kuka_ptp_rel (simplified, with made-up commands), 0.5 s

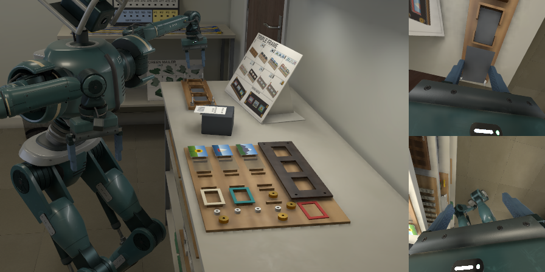R joints 117 72 -100 131 -73 97 -95, 320 -272 939, 0 0 -100, -44 -90 0, 110. L joints 87 133 -77 66 -87 97 -117, -22 750 919, 12 1 -99, -78 -62 -10, 56. Torso joints 282. Base. Camera 1156 -1135 1513, -47 79 -39, 85 52 3

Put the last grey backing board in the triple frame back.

R: PTP_REL {A1 0.12, A2 -0.02, A3 0.11, A4 -0.05, A5 0.17, A6 0.14, A7 0.01}
L: PTP_REL {A1 5.99, A2 -1.63, A3 -8.24, A4 -5.96, A5 -2.39, A6 -5.11, A7 -5.10}
L: GRIP(47.1)
SET_torso({t1 -1.1})
